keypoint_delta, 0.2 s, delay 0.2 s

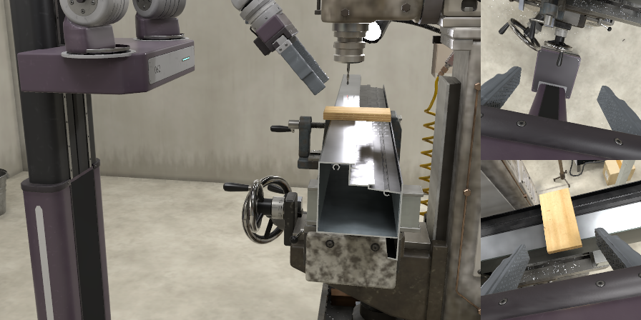R 145 157 1081, 63 76 -13, -20 0 -98, 95. L 35 48 1331, 0 100 0, -20 0 -98, 110. Camera 1326, 0 27 96, 100 1 0

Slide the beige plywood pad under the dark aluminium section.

R509511497502499501501499501 L500500500
